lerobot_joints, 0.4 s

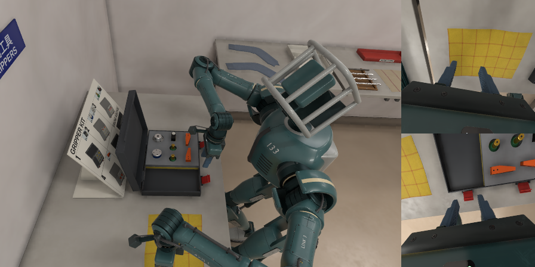R joints 105 25 -90 129 -85 89 -78, 315 -44 144, 18 0 -98, 4 -100 0, 42. L joints 119 61 -115 100 104 -89 26, 454 331 152, 0 0 -100, -18 -98 0, 50. Torso joints 311. Base. Camera 456 651 999, -11 -70 -71, -99 7 9
{"right_j1.pos": 105.2, "right_j2.pos": 24.9, "right_j3.pos": -89.9, "right_j4.pos": 128.8, "right_j5.pos": -85.0, "right_j6.pos": 88.6, "right_j7.pos": -78.2, "right_grip.pos": 38, "left_j1.pos": 119.3, "left_j2.pos": 60.7, "left_j3.pos": -114.8, "left_j4.pos": 99.7, "left_j5.pos": 103.8, "left_j6.pos": -89.1, "left_j7.pos": 25.6, "left_grip.pos": 45, "t1.pos": 310.5, "forward.pos": 0.0, "left.pos": 0.0, "turn_left.pos": 0.0}

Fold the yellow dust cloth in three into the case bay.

{"right_j1.pos": 105.2, "right_j2.pos": 25.0, "right_j3.pos": -89.9, "right_j4.pos": 128.8, "right_j5.pos": -85.0, "right_j6.pos": 88.6, "right_j7.pos": -78.3, "right_grip.pos": 38, "left_j1.pos": 119.3, "left_j2.pos": 60.6, "left_j3.pos": -114.8, "left_j4.pos": 99.8, "left_j5.pos": 103.8, "left_j6.pos": -89.1, "left_j7.pos": 25.7, "left_grip.pos": 45, "t1.pos": 310.5, "forward.pos": 4.1, "left.pos": 41.1, "turn_left.pos": -2.9}
